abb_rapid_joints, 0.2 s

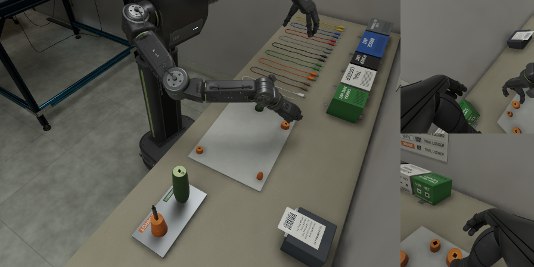R joints 66 15 -64 61 71 -50 27, 658 26 88, -15 45 -88, 95 32 0, 50, tips 13 8 105, 20 70 105, 6 70 105, -8 34 56, -18 33 50. L joints 134 31 -112 93 95 -71 60, 566 109 371, 0 0 -100, -100 0 0, 81, tips 13 10 103, 18 -89 104, 3 -90 105, -11 -90 102, -24 -88 86. Torso joints 732. Base. Camera 951 -752 828, -47 47 -75, 71 70 0
T_ROB_R: MoveAbsJ [66.4,14.7,-64.3,61.1,70.8,-50.2,27.4], vmax, fine, tool0;
T_ROB_R: g_MoveTo 49.6;
T_ROB_R: Set_thumb [12.8,8.1,104.5];
T_ROB_R: Set_index [20.3,70.2,105.5];
T_ROB_R: Set_middle [5.6,70.4,105.4];
T_ROB_R: Set_ring [-8.4,33.6,55.7];
T_ROB_R: Set_little [-17.6,32.9,50.1];
T_ROB_L: MoveAbsJ [133.6,31.0,-112.2,92.9,94.9,-71.1,60.0], vmax, fine, tool0;
T_ROB_L: g_MoveTo 80.6;
T_ROB_L: Set_thumb [12.7,10.3,103.3];
T_ROB_L: Set_index [17.7,-89.1,104.2];
T_ROB_L: Set_middle [3.3,-89.6,105.2];
T_ROB_L: Set_ring [-10.5,-90.1,102.1];
T_ROB_L: Set_little [-23.7,-87.9,85.7];
Set_torso [731.5];
Set_base [0.0,0.0,0.0];

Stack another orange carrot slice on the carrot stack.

T_ROB_R: MoveAbsJ [64.1,11.3,-64.7,55.5,71.2,-46.7,22.3], vmax, fine, tool0;
T_ROB_R: Set_index [20.3,70.3,105.5];
T_ROB_R: Set_middle [5.7,70.6,105.4];
T_ROB_R: Set_ring [-8.5,33.8,55.2];
T_ROB_R: Set_little [-17.4,32.9,50.3];
